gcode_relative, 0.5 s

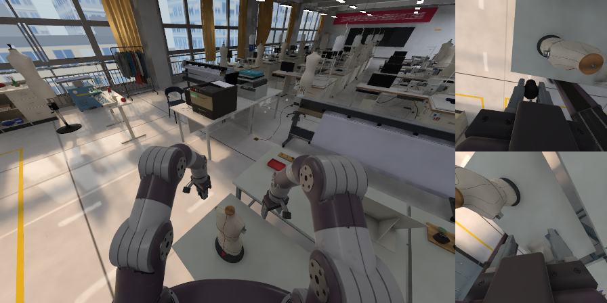R 413 -189 523, 0 1 -100, 35 -94 -1, 68. L 504 142 524, 0 1 -100, -67 -75 -1, 28. Base. Camera 30 2 1176, 79 2 -62, 3 -100 0

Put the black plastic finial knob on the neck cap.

T1 G91 G1 X-7.3 Y-42.4 Z-2.2 A0.0 B0.0 C-7.3 S68.1
T2 G91 G1 X-26.4 Y-76.7 Z4.8 A0.0 B0.0 C0.0 S18.8
